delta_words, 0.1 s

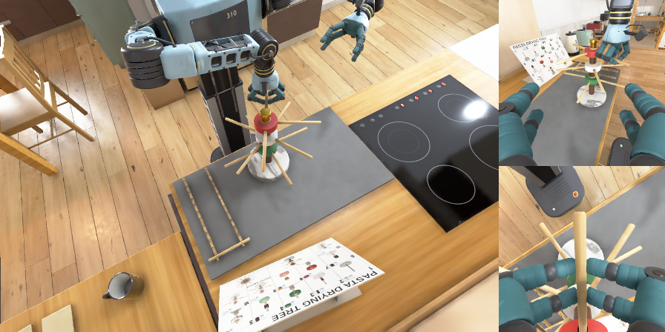R -1 673 618, 2 100 1, 100 -2 -7, 4, tips 19 -11 108, 19 10 108, -19 10 107, -19 -10 108. L 250 592 757, -60 27 -76, -78 4 62, 100, tips 19 58 131, 19 -58 131, -19 -58 131, -19 58 131. Base. Camera 939, -8 88 47, 100 9 0

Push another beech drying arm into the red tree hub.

R near 2 tipaway 0 close 4t500502499i500498499m500498498r500502499 L right 0 open 1t500500500i500500500m500500500r500500500 B500500500
